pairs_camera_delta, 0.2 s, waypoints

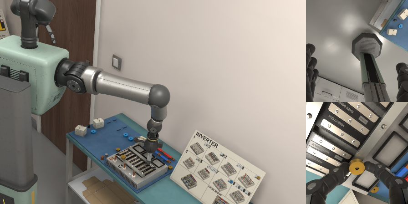R -21 309 1810, -12 81 57, 12 -56 82, 20, tips 0 -20 145, 23 103 129, 0 18 147, -23 101 131. L -613 -350 1864, -14 86 49, 94 28 -22, 126, tips 0 76 145, 23 -74 147, 0 -74 147, -23 -74 147. Base. Camera 1239, 14 -86 -49

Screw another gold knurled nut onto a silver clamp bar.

R: position x=-2 y=-1 z=+2 rotation rx=-3.7 ry=+22.9 rz=+13.0 grip=-14 thumb thumb_x=+0 thumb_y=+6 thumb_z=-2 index index_x=+0 index_y=+0 index_z=+0 middle middle_x=+0 middle_y=-5 middle_z=-2 ring ring_x=+0 ring_y=+3 ring_z=-3 | L: position x=+0 y=+0 z=+0 rotation rx=+0.0 ry=+0.1 rz=-0.1 | base forward=+0 left=+0 turn_left=+0.0
